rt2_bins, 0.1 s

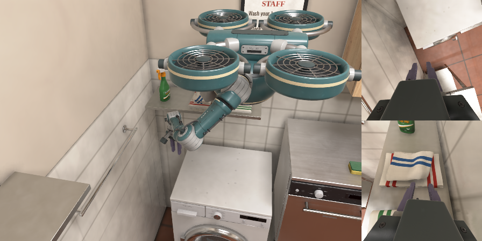R 163 -445 1361, 67 -4 -74, -9 -100 -3, 35. L 298 93 1292, 6 -18 -98, -95 30 -11, 24. Camera -40 1141 2225, 23 -79 -56, -97 -25 -5

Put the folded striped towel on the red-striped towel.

0 128 129 128 139 126 118 144 128 128 128 128 128 128 177
